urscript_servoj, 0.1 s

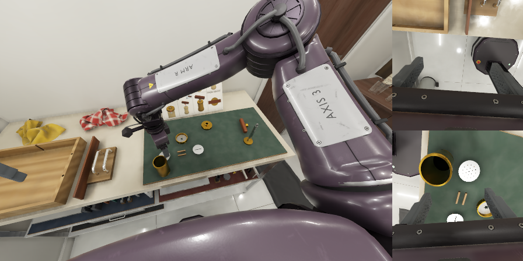R joints 119 -4 -121 90 -57 28 76, 448 66 161, 1 0 -100, 94 33 1, 86. L joints 16 123 -12 113 -83 31 107, 341 473 292, 0 0 -100, 0 -100 0, 110. Torso joints 805. Base. Head -12 51. Camera 130 -12 634, 61 -13 -78, -21 -98 0
servoj([2.0729, -0.0741, -2.1034, 1.5725, -0.9976, 0.4900, 1.3228]) # right
rq_move(55) # right
servoj([0.2801, 2.1451, -0.2121, 1.9682, -1.4417, 0.5481, 1.8623]) # left
rq_move(0) # left
set_torso([0.805])
set_base([0.000, 0.000, 0.0000])
set_head([-0.2077, 0.8894])

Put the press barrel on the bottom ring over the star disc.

servoj([2.0977, -0.1261, -2.0850, 1.6194, -0.9592, 0.4949, 1.1853]) # right
servoj([0.2772, 2.1438, -0.2100, 1.9684, -1.4402, 0.5466, 1.8644]) # left
set_head([-0.2050, 0.8890])
